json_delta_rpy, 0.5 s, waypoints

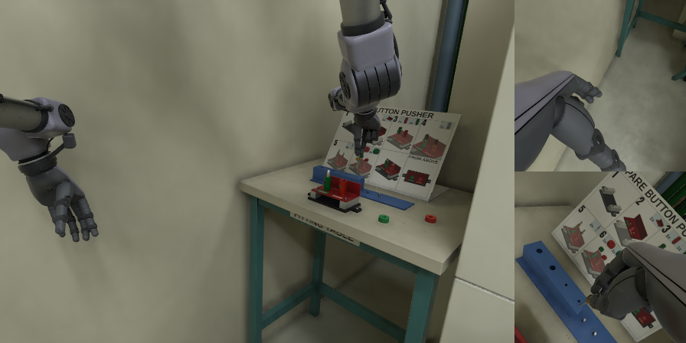R 527 -487 1004, 0 0 -100, 86 -50 0, 0, tips 15 37 124, 21 54 125, 5 51 125, -12 41 58, -27 39 53. L 130 229 934, -52 -32 -79, -84 1 54, 96, tips 15 12 123, 26 -105 124, 5 -106 125, -16 -106 122, -40 -102 103. Base. Camera -475 -109 1253, 95 -5 -30, -4 -100 1

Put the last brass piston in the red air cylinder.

{"right": {"position": {"x": -84.6, "y": 61.6, "z": 27.9}, "rotation": {"roll": -0.5, "pitch": -3.1, "yaw": 0.0}, "thumb": {"thumb_x": 1.0, "thumb_y": 12.5, "thumb_z": -4.0}, "index": {"index_x": -0.5, "index_y": -6.5, "index_z": -3.0}, "middle": {"middle_x": 0.0, "middle_y": -5.5, "middle_z": -3.0}, "ring": {"ring_x": 0.0, "ring_y": 1.3, "ring_z": -2.0}, "little": {"little_x": 0.0, "little_y": 0.9, "little_z": -1.9}}, "left": {"position": {"x": -0.9, "y": 0.5, "z": 0.0}}}
